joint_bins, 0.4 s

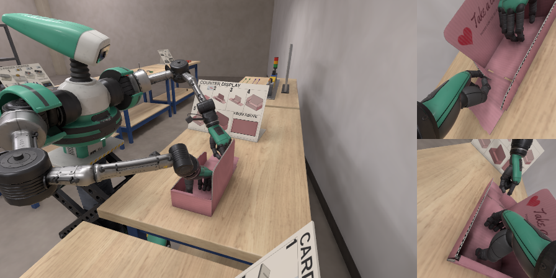R joints 87 42 -85 85 109 -60 -51, 538 -86 17, 1 1 -100, 9 100 1, 58, tips 16 10 124, 21 83 125, 4 83 125, -13 84 122, -28 85 109. L joints 118 49 -122 105 82 -41 29, 539 149 27, -7 5 -100, -85 51 9, 0, tips 33 -78 95, 28 -110 121, 5 -40 63, -10 -37 58, -22 -37 55. Torso joints 224. Base. Camera 771 -630 497, -30 85 -43, 95 32 -1

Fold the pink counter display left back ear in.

128 128 128 128 128 128 128 115 127 129 128 128 128 128 128 128 128 128 128 128 128 128 128 114 122 133 148 49 137 214 0 128 128 128 128 129 128 128 128 128 128 128 128 128 128 128 128 128 128 128
